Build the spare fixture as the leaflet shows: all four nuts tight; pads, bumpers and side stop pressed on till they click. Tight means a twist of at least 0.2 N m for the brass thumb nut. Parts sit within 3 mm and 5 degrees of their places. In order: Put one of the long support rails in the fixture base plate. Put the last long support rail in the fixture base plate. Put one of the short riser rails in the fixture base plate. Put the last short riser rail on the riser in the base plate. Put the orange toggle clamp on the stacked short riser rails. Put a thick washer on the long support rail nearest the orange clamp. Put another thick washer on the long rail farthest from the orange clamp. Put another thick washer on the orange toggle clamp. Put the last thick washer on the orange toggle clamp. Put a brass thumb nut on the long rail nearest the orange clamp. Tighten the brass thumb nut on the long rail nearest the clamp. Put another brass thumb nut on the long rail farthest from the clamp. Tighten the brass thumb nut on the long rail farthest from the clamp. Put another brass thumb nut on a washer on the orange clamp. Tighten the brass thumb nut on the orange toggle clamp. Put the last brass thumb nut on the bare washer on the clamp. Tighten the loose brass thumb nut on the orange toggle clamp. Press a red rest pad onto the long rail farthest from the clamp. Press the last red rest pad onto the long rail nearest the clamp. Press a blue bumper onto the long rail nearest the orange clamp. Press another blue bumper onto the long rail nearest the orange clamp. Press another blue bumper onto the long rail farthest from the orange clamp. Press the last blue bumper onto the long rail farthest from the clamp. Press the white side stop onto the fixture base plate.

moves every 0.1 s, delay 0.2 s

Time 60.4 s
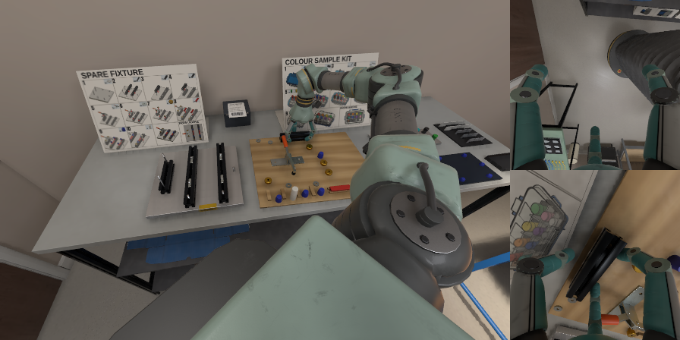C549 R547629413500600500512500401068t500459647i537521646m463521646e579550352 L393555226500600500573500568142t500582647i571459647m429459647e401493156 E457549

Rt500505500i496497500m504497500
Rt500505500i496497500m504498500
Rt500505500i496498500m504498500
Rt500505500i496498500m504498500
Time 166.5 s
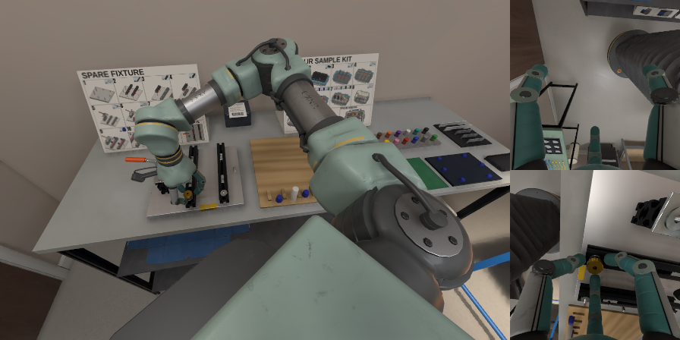C549 R452619331500600500496500600034t500475646i522512646m478512646e514539357 L393556226500600500573500568142t500582647i571459647m429459647e401493156 E457549

R501498500499436500500
R501498500499436500500
R501499500500440500500
R501499499500458500500
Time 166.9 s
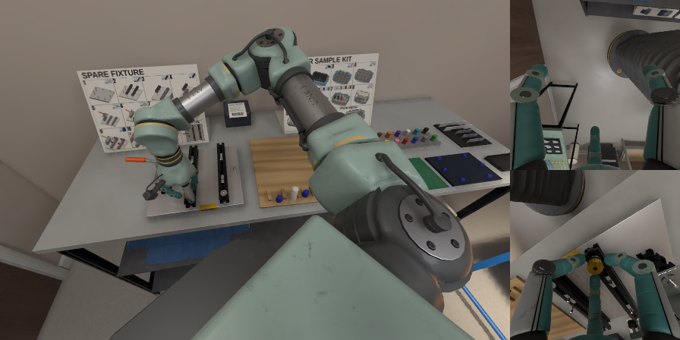C549 R452619331500600500425500566034t500475646i522512646m478512646e513534356 L393556226500600500573500568142t500582647i571459647m429459647e402493156 E457549

hold
hold
hold
hold
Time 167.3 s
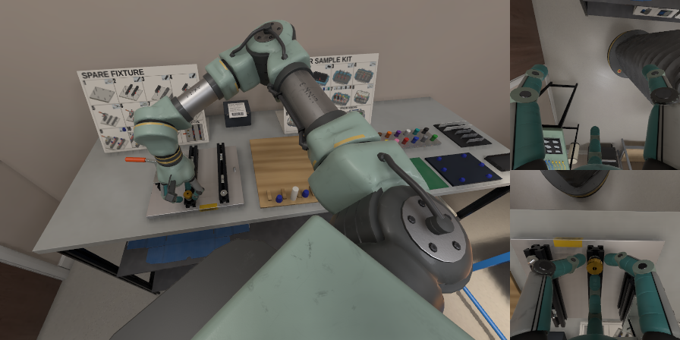C549 R452619331500600500406500534034t500475646i522512646m478512646e512533356 L393556226500600500573500568142t500582647i571459647m429459647e401493156 E457549

R502499500500500501500
Rt500503500i497499500m503498500
Rt500504500m504498500
R502499500t500504500i497498500m504498500
Rt500504500i497498500m504498500
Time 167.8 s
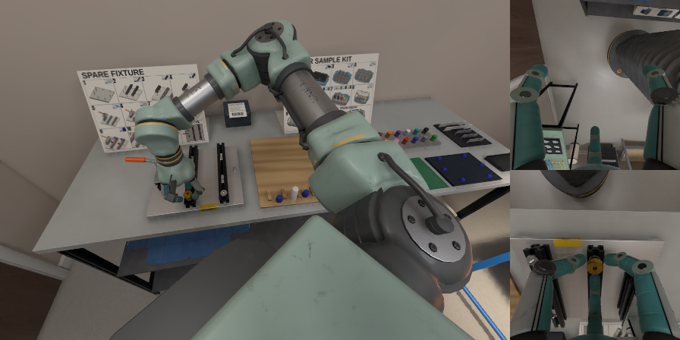C549 R452619331500600500406500534029t500478646i520511646m480511646e512533356 L393556226500600500573500568142t500582647i571459647m429459647e401493156 E457549

Rt500504500i497498500m504498500
R501499500t500504500i497498500m504498500
R501499500500504500500t500499500i499500500m501499499
R501499500500522500500t500509496i487493494m513492493
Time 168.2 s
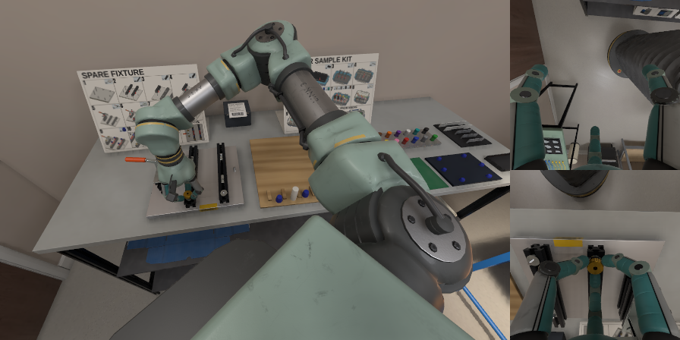C549 R452619331500600500406500534023t500482646i518510646m483510647e513533356 L393556226500600500573500568142t500582647i571459647m429459647e401493156 E457549

R501500500500544500500t500519490i476487485m524486484
R502499500500559500500t500525485i470483478m530482477
R502499500500563500500
R502498499500564500500
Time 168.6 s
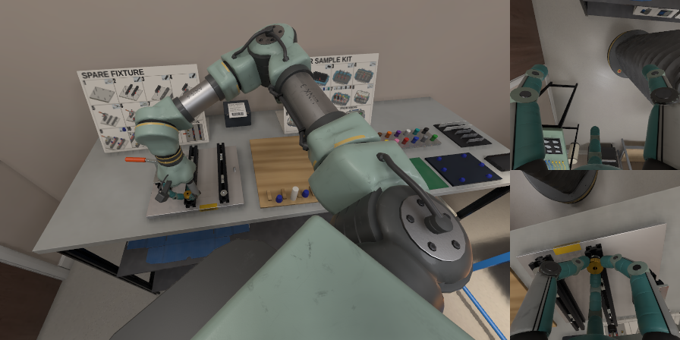C549 R452619331500600500430500571018t500483646i515509645m486510645e513535356 L393556226500600500573500568142t500582647i571459647m429459647e402493156 E457549

R501498499500564500500m527481479
R501498500500565500500
R501498500500564500500
R501498500501564500500e501517502
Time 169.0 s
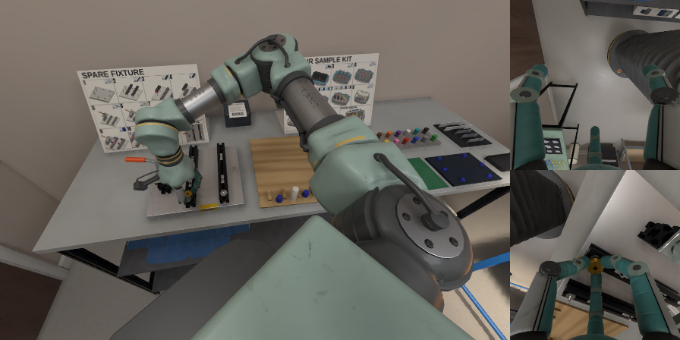C549 R452619331500600500493500600018t500483645i515509645m487510645e514538357 L393556226500600500573500568142t500582647i571459647m429459647e402493156 E457549

R501498500501564500500
R501498500501565501500
R501498500500565501500i472483479m526480479
R501498500500564500500
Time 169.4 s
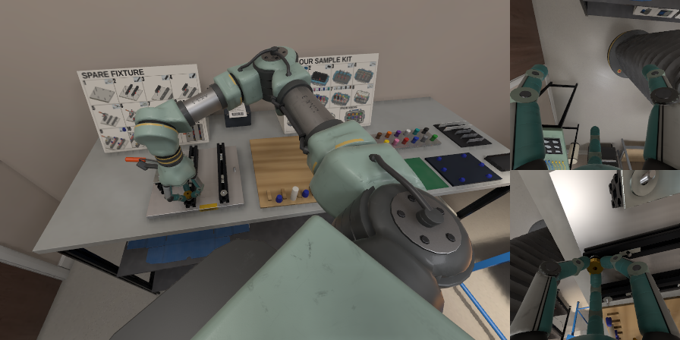C549 R452619331500600500568500574018t500483645i515509645m486510645e515544358 L393556226500600500573500568142t500582647i571459647m429459647e402493156 E457549

R501499500500564500500
R501499500500564500500
R501499500500564500500
R502498500500564500500
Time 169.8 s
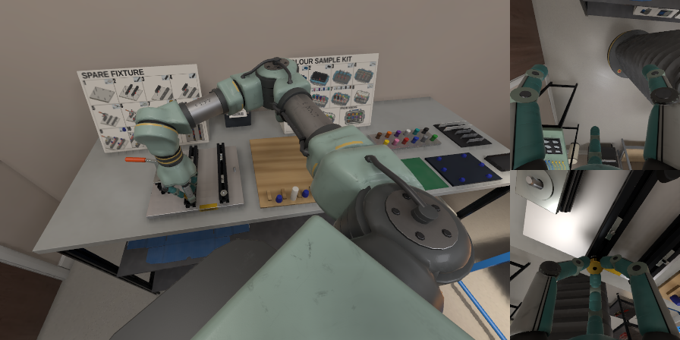C549 R452619331500600500600500491018t500483645i514509645m486509645e516550359 L393556226500600500573500568142t500582647i571459647m429459647e401493156 E457549

R502498500500564500500
R502499500500565500500i474482479
R501499500500565500500
R502498500500564500500
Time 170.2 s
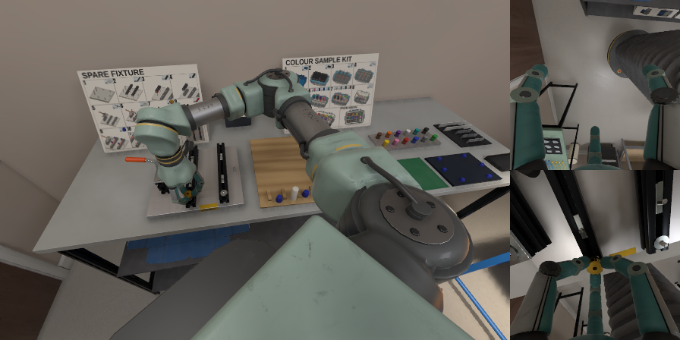C549 R452619331500600500570500428018t500483645i514509645m486509645e517555359 L393556226500600500573500568142t500582647i571459647m429459647e402493156 E457549

R502498500500564500500
R502499500500564500500
R502498500500564500500
R502498500500564500500
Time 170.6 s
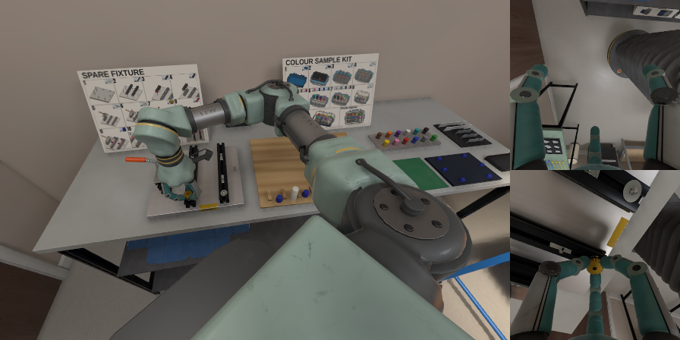C549 R452619331500600500496500400018t500483645i514509645m486509645e517561358 L393556226500600500573500568142t500582647i571459647m429459647e402493156 E457549

R502499500500564500500i474481479m526479479
R502499500500565500500
R502499500500561500500
R502499500500542500500
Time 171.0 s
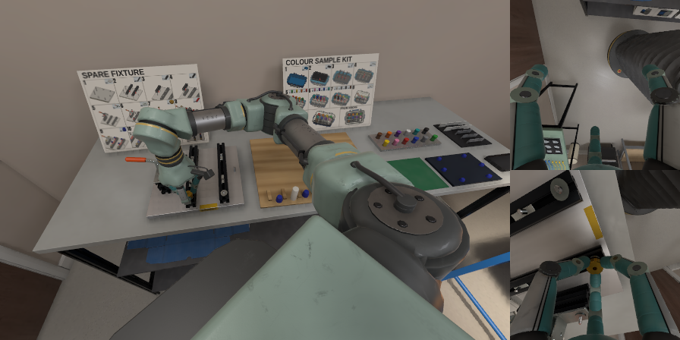C549 R452619332500600500418500443018t500483645i515509645m486509645e517569357 L393556226500600500573500568142t500582647i571459647m429459647e402493156 E457549

hold
hold
hold
hold
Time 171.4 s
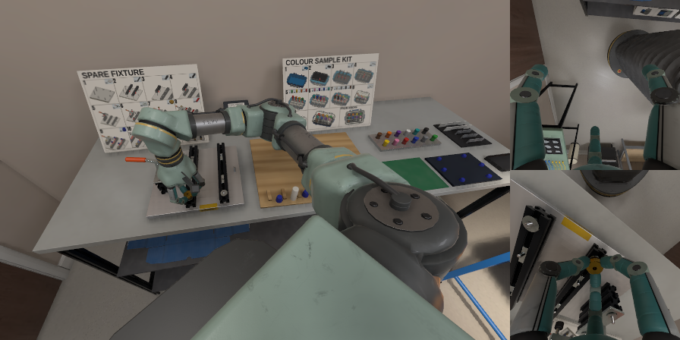C549 R452619332500600500403500476018t500483645i515509645m486509645e517572356 L393556226500600500573500568142t500582647i571459647m429459647e402493156 E457549

Rt500513494i486490492m514488492
Rt500499500i499500500m501500500
Rt500499500i501501500m499501500
Rt500498500i502501500m498501500
Rt500497499i503501499m497501499
Rt500497500
hold
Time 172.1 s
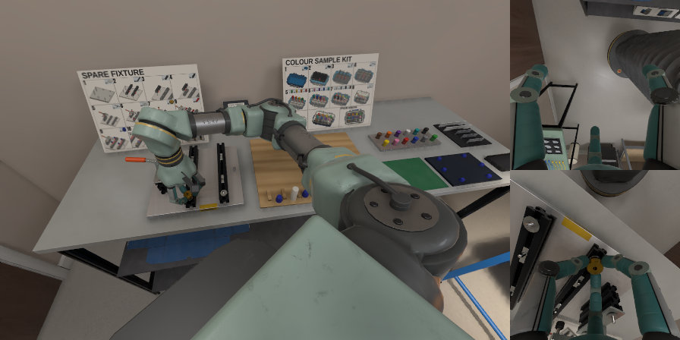C549 R452619332500600500403500476024t500480646i517511646m483511646e517572356 L393556226500600500573500568142t500582647i571459647m429459647e401493156 E457549

Rt500498500i502501500m498501500
R501498500500488500500t500498501i502501501m497501501
R501498500500467500500t500498501i502501501
R501498500500448500500
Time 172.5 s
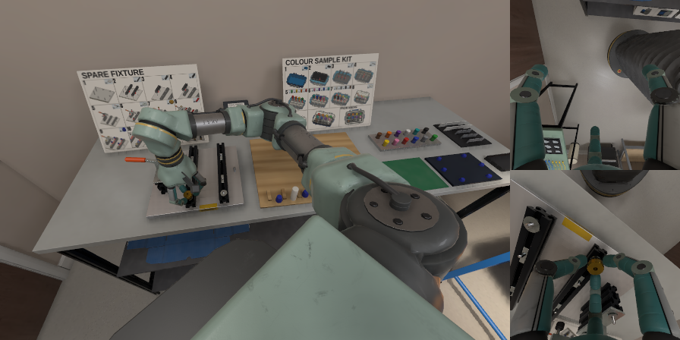C549 R452619332500600500403500476028t500478646i519511645m481512645e517572356 L393556226500600500573500568142t500582647i571459647m429459647e401493156 E457549

R502499500500439500500t500499500
R501499500500436500500
R501499499500436500500m499500500
R501499499499436500500
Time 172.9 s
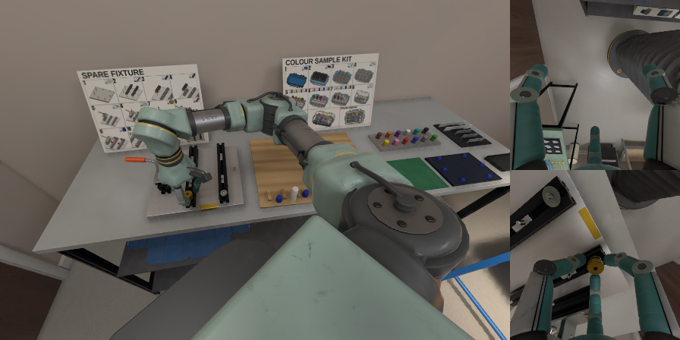C549 R452619332500600500437500423033t500476646i521512646m479512646e517565358 L393556226500600500573500568142t500582647i571459647m429459647e401493156 E457549

R501499499499436500500
R501498500500436500500
R501498500500436500500
R502498500500436500500
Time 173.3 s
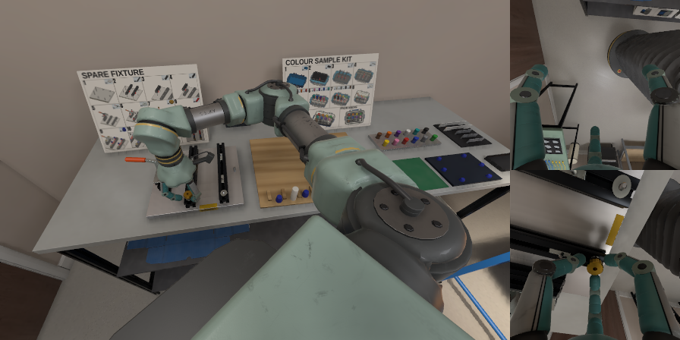C549 R452619331500600500513500401033t500475646i521512646m478512646e517559358 L393556226500600500573500568142t500582647i571459647m429459647e401493156 E457549

R502499499500436500500
R502499499500436500500
R501499499500436500500
R501499500500436500500e499490500
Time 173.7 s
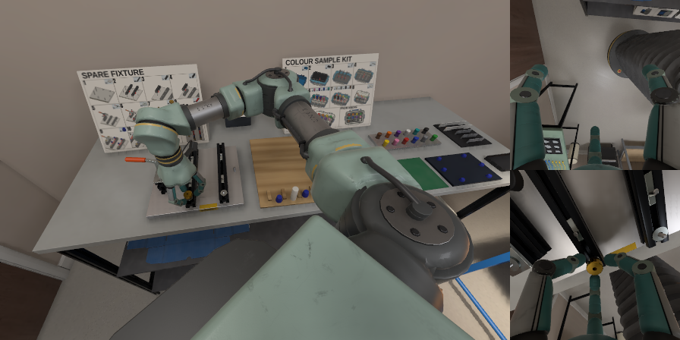C549 R452619331501600500574500433033t500475646i521512646m478512646e516554359 L393556226500600500573500568142t500582647i571459647m429459647e401493156 E457549

R501499500500436500500
R502499500500436500500
R501498500500435500500
R501498500499436500500
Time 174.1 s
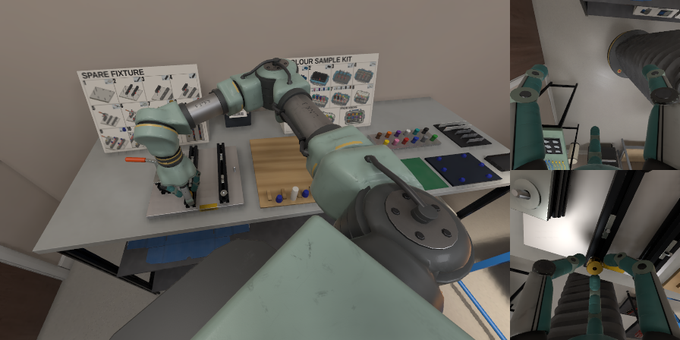C549 R452619331501600501598499518033t500475646i521512646m478512646e515548358 L393556226500600500573500568142t500582647i571459647m429459647e401493156 E457549

R501498499499436500500
R502499500500436500500
R502499500500436500500
R501499500500436500500
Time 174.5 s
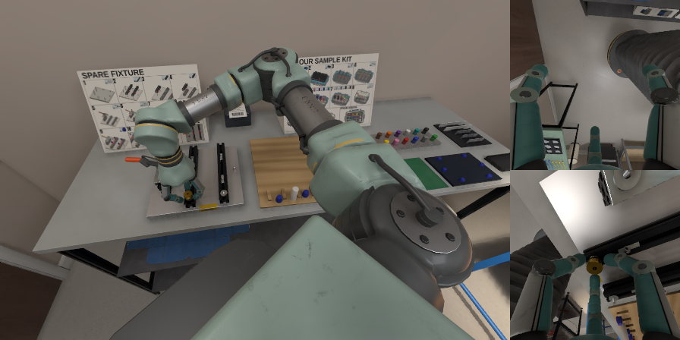C549 R452619331500600500562500578033t500475646i521512646m478512646e515543358 L393556226500600500573500568142t500582647i571459647m429459647e401493156 E457549

R501499500499436500500
R501499499499436500500
R501498500500436500500
R501498500500436501500
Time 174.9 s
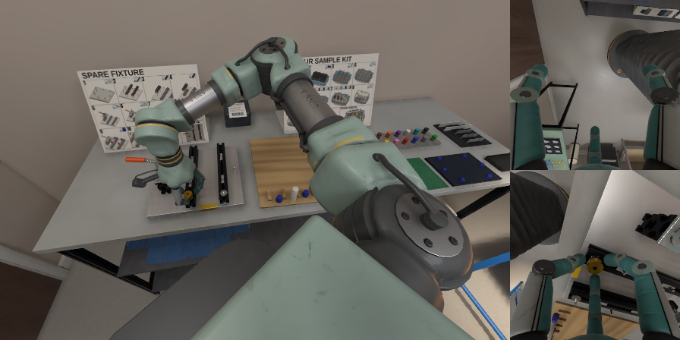C549 R452619331500600500476500597033t500475646i521512646m478512646e514538357 L393556226500600500573500568142t500582647i571459647m429459647e401493156 E457549

R501499500500436501500
R502499499500448500500
R502499499500469500500
hold
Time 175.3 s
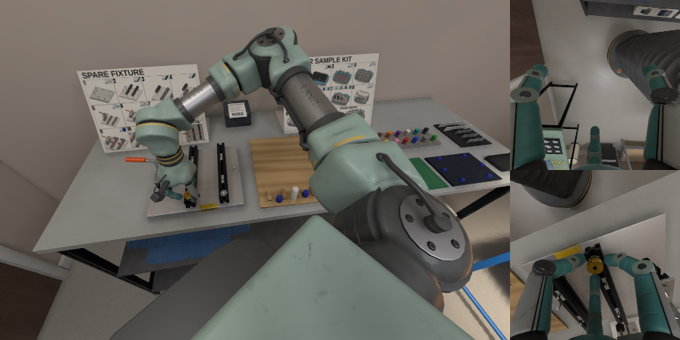C549 R452619331499600500413500550033t500475646i521512646m478512646e513534356 L393556226500600500573500568142t500582647i571459647m429459647e401493156 E457549

R501499500
hold
hold
hold
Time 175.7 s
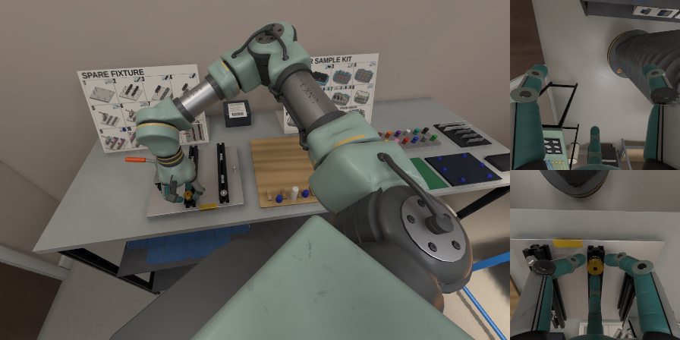C549 R452619331500600500406500534033t500475646i521512646m478512646e513533356 L393556226500600500573500568142t500582647i571459647m429459647e401493156 E457549

R501498500t500504500i498498500m503498500
Ri497498500m504498500
Rt500505500
Rt500505500i497498500m504498500
Rt500505500i497498500m504498500
Rt500499500i496498500m504498500
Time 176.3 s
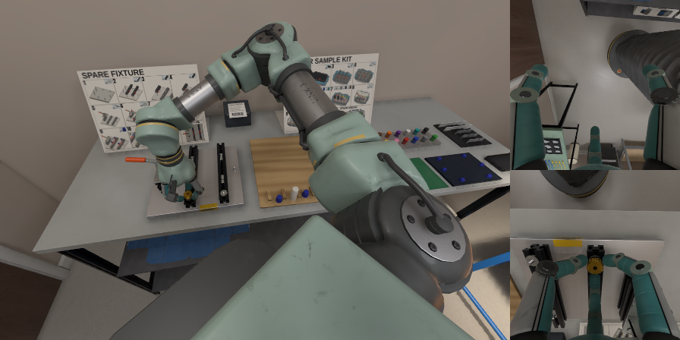C549 R452619331500600500406500534025t500480646i518510646m482510646e513533356 L393556226500600500573500568142t500582647i571459647m429459647e401493156 E457549

R501499500500503500500t500501500i499500500m501500500
R501499500500522500500t500511495i488493494m512493494
R502500500500544500500t500522489i477487485m523487485
R502499500500559500500t500527484i469483477m530482476
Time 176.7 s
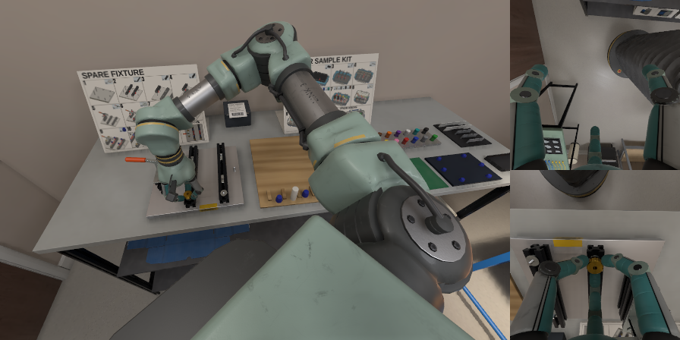C549 R452619332500600500407500537022t500481647i517510647m484509647e513534356 L393556226500600500573500568142t500582647i571459647m429459647e401493156 E457549

R501499500500563500500t500521489i476487484m523485484
R501499500500564500500i475486484m521483484
R501498500500564500500t500523487i473485481m524481481
R501498500500565500500t500525485i470483478m526480478
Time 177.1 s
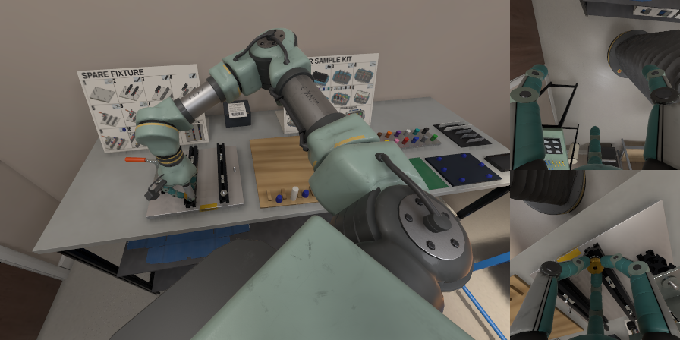C549 R452619331500600500445500584018t500483646i516509646m487510645e513536357 L393556226500600500573500568142t500582647i571459647m429459647e401493156 E457549

R501498500500565500500
R501499500501564500500
R501499500501564500500i471483479
R501499500501564500500
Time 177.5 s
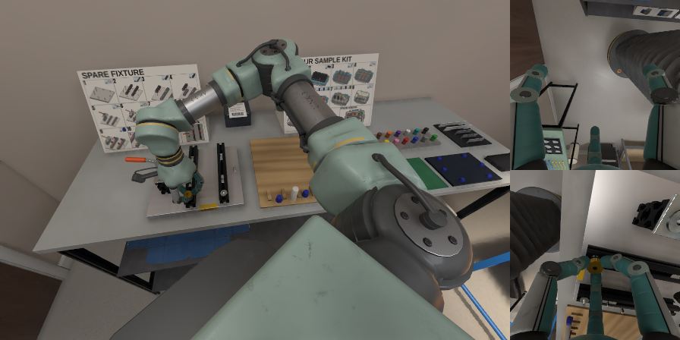C549 R452619331500600500524500597018t500483646i515509645m487509645e515541358 L393556226500600500573500568142t500582647i571459647m429459647e401493156 E457549

R501499500500565500500
R501498500500564500500
R501498500500564500500
R501499500500564500500
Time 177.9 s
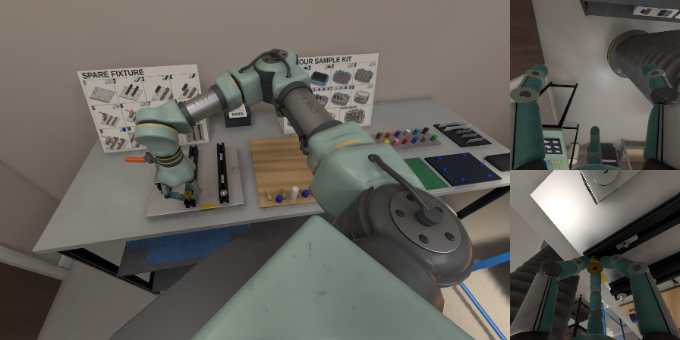C549 R452619331500600500591500540018t500483646i515509645m486509645e515547359 L393556226500600500573500568142t500582647i571459647m429459647e401493156 E457549

R501499500501564500500
R501499500501564500500i472482479m526479478
R501499500500565500500
R502499500500565500500
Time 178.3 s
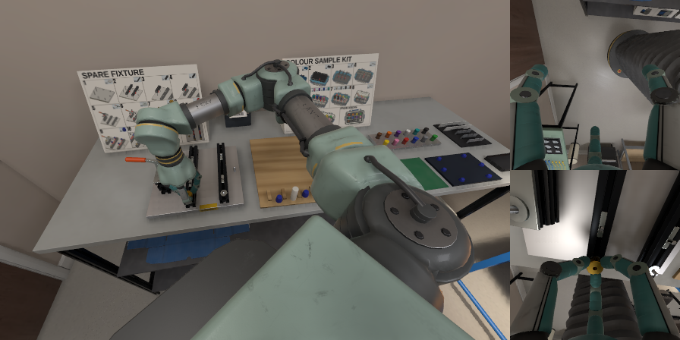C549 R452619331500600500596500471018t500483646i515509645m486509645e516551359 L393556226500600500573500568142t500582647i571459647m429459647e401493156 E457549

R502499500500564500500
R502499500500564500500
R502499500500564500500
R502499500500564500500
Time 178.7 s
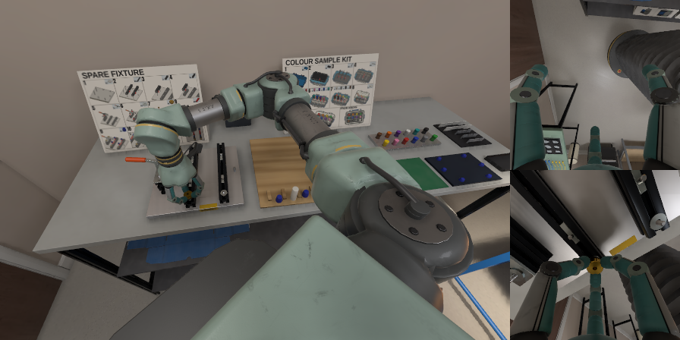C549 R452619331500600500545500411018t500483646i515509645m486509645e517557359 L393556226500600500573500568142t500582647i571459647m429459647e401493156 E457549

R502499500500564500500
R502499500500564500500
R502499500500564500500e499522496
R502499500500564500500
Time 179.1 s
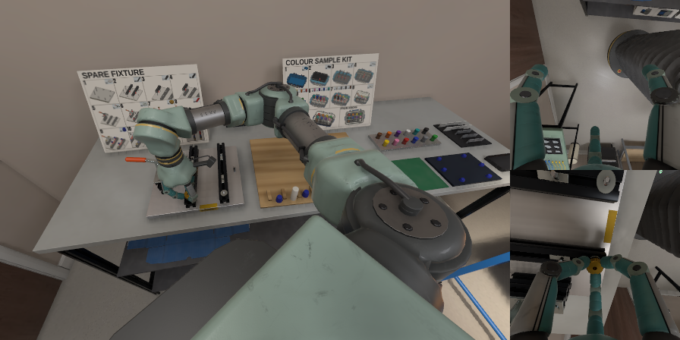C549 R452619332500600500456500410018t500483646i515509645m486509645e517565358 L393556226500600500573500568142t500582647i571459647m429459647e402493156 E457549

R502499500500561500500i473481479m526478479
R502499500500542500500
hold
R502499500500505500500
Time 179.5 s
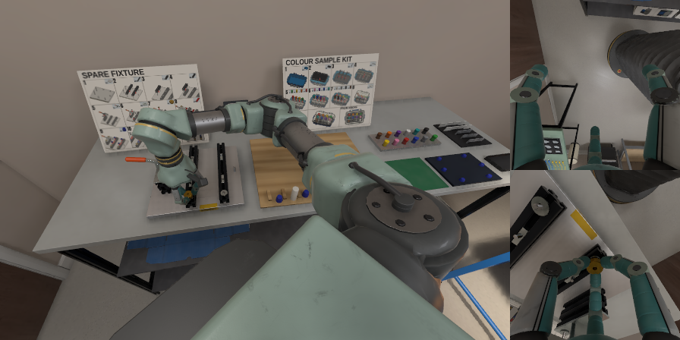C549 R452619332500600500406500467018t500483646i515509645m486509645e517572356 L393556226500600500573500568142t500582647i571459647m429459647e402493156 E457549

hold
hold
Rt500514493i485490491m514488491
Rt500499500i499500500m501500500
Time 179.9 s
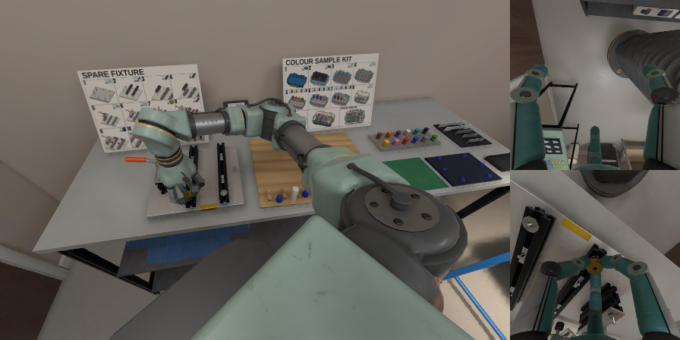C549 R452619332500600500403500477019t500483646i515509646m486509646e516572356 L393556226500600500573500568142t500582647i571459647m429459647e402493156 E457549

Rt500499500i501501500m499501500
Rt500498500i502501500m498501500
Rt500497500i502501500m497501500
Rt500495500i504502500m495501500
Ri505502500m495501500
Rt500497500i503501500
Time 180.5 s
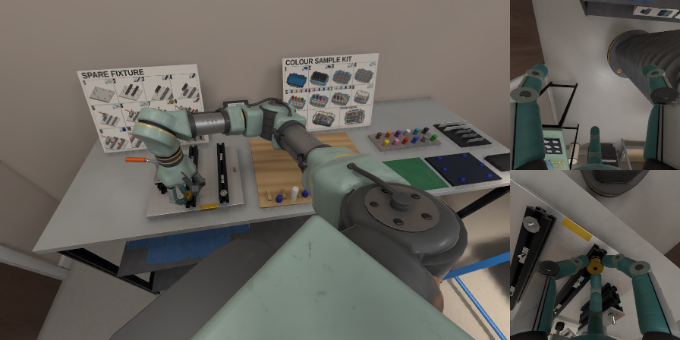C549 R452619332500600500403500476026t500479646i518511646m483511646e516572356 L393556226500600500573500568142t500582647i571459647m429459647e401493156 E457549

hold
hold
R501498499500488500500
R501498499500467500500
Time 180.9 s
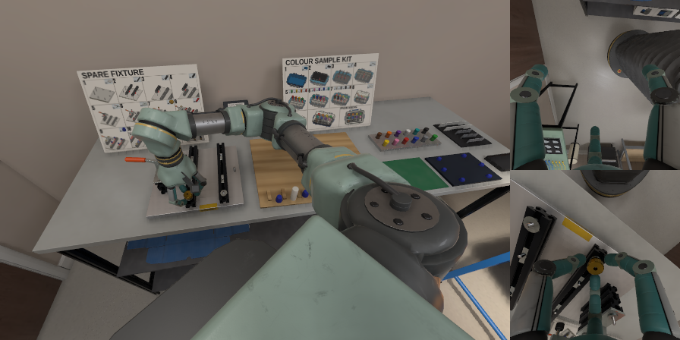C549 R452619332500600500403500476033t500475646i521513646m479512646e516572356 L393556226500600500573500568142t500582647i571459647m429459647e401493156 E457549

R501499500500448500500
R501499500500439501500
R501499500500436501500
R502498499500436500500
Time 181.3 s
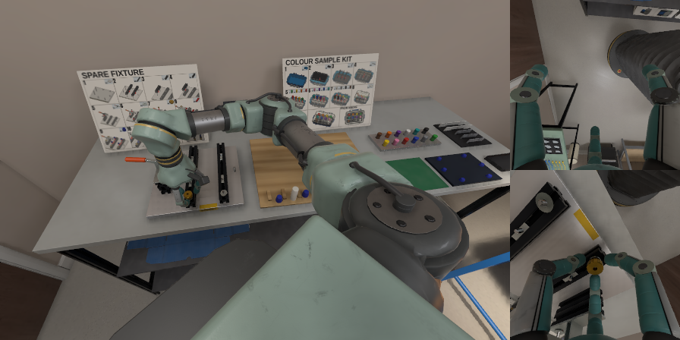C549 R452619332500600500429500429034t500475646i522513646m479512646e517567357 L393556226500600500573500568142t500582647i571459647m429459647e402493156 E457549

R502498499500436500500
R501499500500436500500
R501499500500436500500
R501499500500436500500
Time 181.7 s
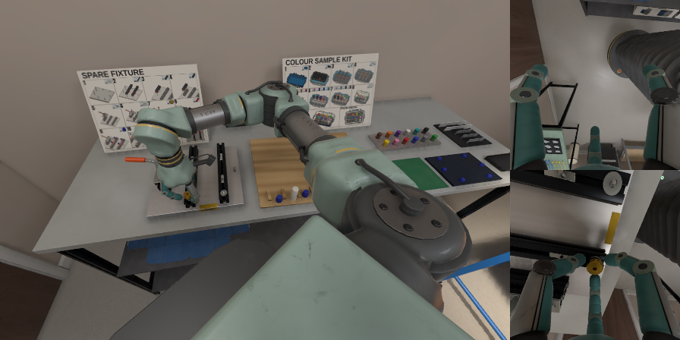C549 R452619331500600500492500400034t500475646i522513646m479512646e517562358 L393556226500600500573500568142t500582647i571459647m429459647e401493156 E457549

R501498500500436500500
R501498500500436500500
R501498499500436500500
R502499499500436500500
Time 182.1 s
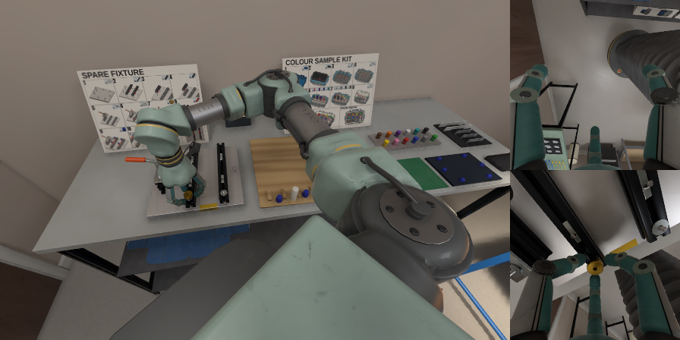C549 R452619331500600500574500433034t500475646i522513646m479512646e516553359 L393556226500600500573500568142t500582647i571459647m429459647e401493156 E457549

R502499499500436500500
R502499500500436500500
R501499500500436500500
R501499500500436500500
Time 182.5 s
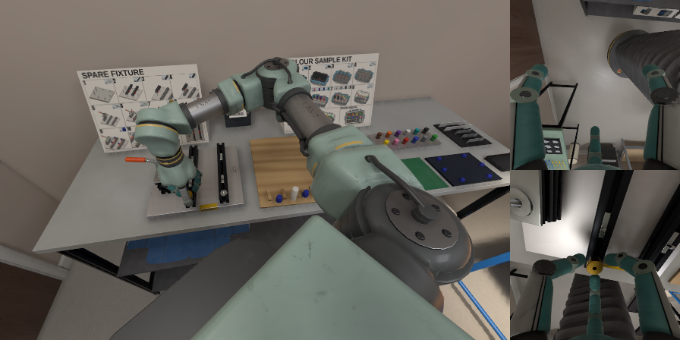C549 R452619331500600500600500508034t500475646i522513646m479512646e516548359 L393556226500600500573500568142t500582647i571459647m429459647e401493156 E457549

R501499500500436500500
R501498500500436500500
R501499500500436500500
R501499500500436500500
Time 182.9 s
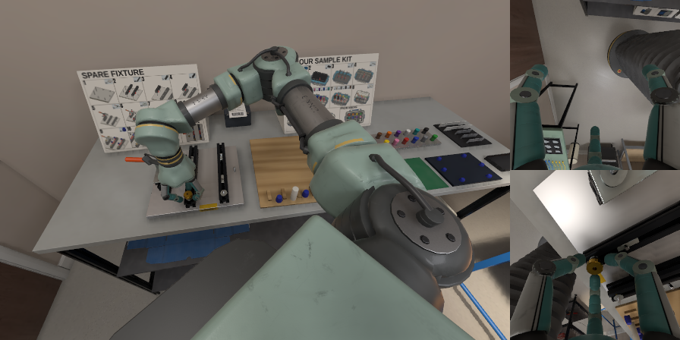C549 R452619331500600500563500578034t500475646i522513646m479512646e515542358 L393556226500600500573500568142t500582647i571459647m429459647e402493156 E457549

R501499500500436500500
R501498499499436500500
R501498500500436500500
R502499500500436500500
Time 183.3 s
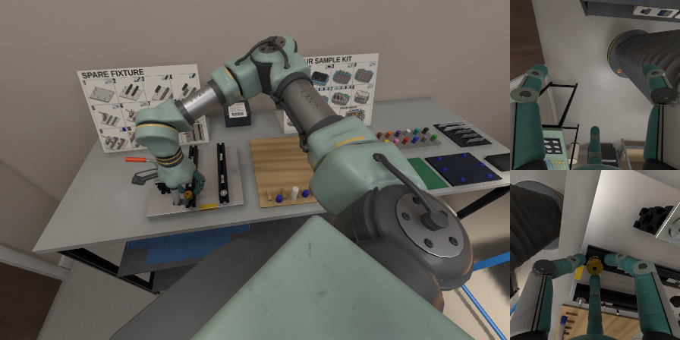C549 R452619331500600500486500599034t500475646i522513646m479512646e513538357 L393556226500600500573500568142t500582647i571459647m429459647e401493156 E457549

R502499500500436500500
R502499500500436500500
R501499500500448500500
R501499500500469500500
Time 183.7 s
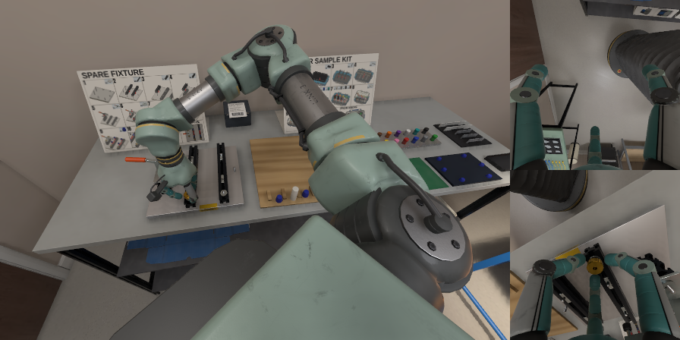C549 R452619332500600500419500558034t500475646i522513646m479512646e513534356 L393556226500600500573500568142t500582647i571459647m429459647e402493156 E457549

hold
hold
R501498499
hold
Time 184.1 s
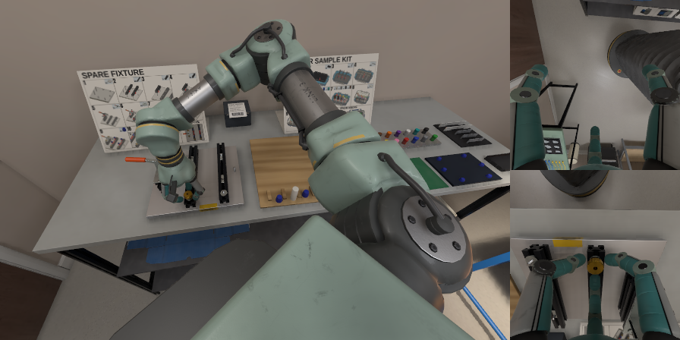C549 R452619332500600500406500534034t500475646i522513646m479512646e512533356 L393556226500600500573500568142t500582647i571459647m429459647e402493156 E457549

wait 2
Rt500504500i498498500m503498500
Rt500505500i497498500m504498500
R502499499t500505500
Rt500505500i497498500m504498500
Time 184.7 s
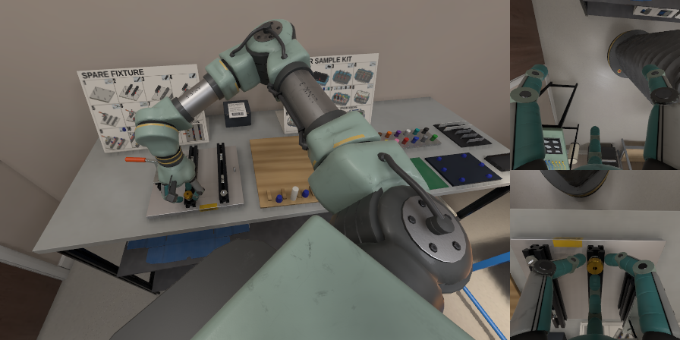C549 R452619331500600500406500535032t500476646i521512646m479512646e512532356 L393556226500600500573500568142t500582647i571459647m429459647e402493156 E457549

Rt500505500i497498500m504498500
Rt500499500i497498500m504498500
R501498500500504500500t500499500i496498501m499500500
R501499500500522500500t500511495i489494495m511493494
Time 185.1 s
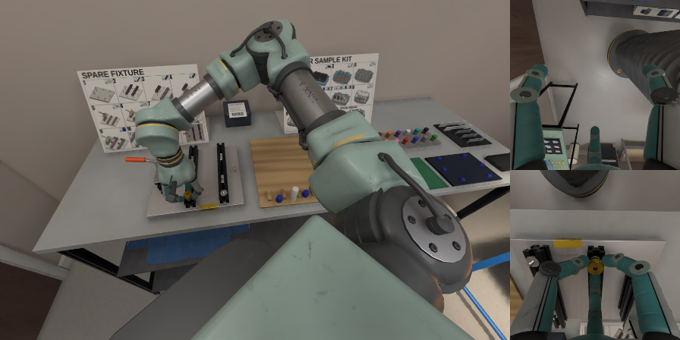C549 R452619331500600500406500535023t500482647i518510646m483510647e512532356 L393556226500600500573500568142t500582647i571459647m429459647e401493156 E457549

R501499500500544500500t500521490i478488486m523486485
R502499500500558500500t500521489i476487483m525485483
R501499500500563501500t500518491i478489486m523486485
R502499500500564501500t500520489i475489484m525484483
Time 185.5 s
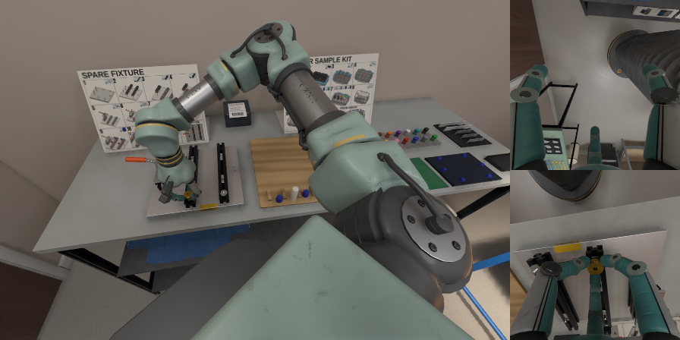C549 R452619331500600500417500557019t500484646i516508646m485510646e512534356 L393556226500600500573500568142t500582647i571459647m429459647e402493156 E457549

R502498500500565501500t500523487i472488481m527482480
R502498500500565500500t500525485i470486478m530481477
R502498500500564500500i470487478
R502498500500564500500
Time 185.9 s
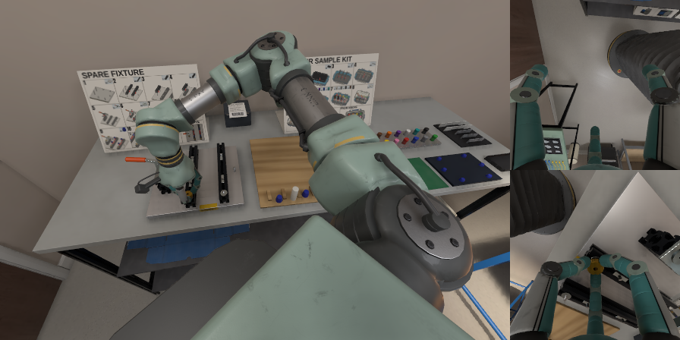C549 R452619331500600500494500600018t500484646i516507646m485510646e514539357 L393556226500600500573500568142t500582647i571459647m429459647e402493156 E457549

R502498501500564500500i469487478m529480477
R502498501500565500500e502518502
R503498500500564500500
R503498500500564500500
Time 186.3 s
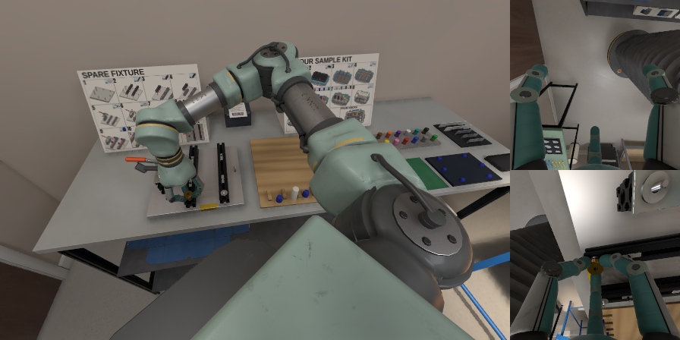C549 R452619331500600500568500573018t500484646i516507646m485510646e515544358 L393556226500600500573500568142t500582647i571459647m429459647e402493156 E457549

R503498500500564500500i469488478
R503499499500565500500
R503499499500565500500
R502499499500564500500
